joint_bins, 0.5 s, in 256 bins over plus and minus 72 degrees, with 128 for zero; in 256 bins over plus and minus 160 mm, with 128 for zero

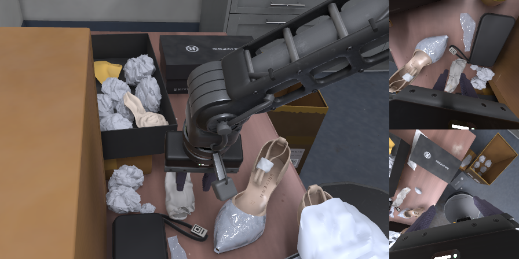R joints -39 27 -5 87 -15 78 39, 462 22 376, 0 0 -100, 0 -100 0, 110. L joints 73 33 29 91 -14 47 85, 418 532 108, 19 -24 -95, 78 62 0, 35. Torso joints 507. Camera 220 899 600, 37 -65 -66, -82 -57 10

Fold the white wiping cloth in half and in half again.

128 128 128 128 128 128 128 255 90 117 109 149 95 115 169 111 128
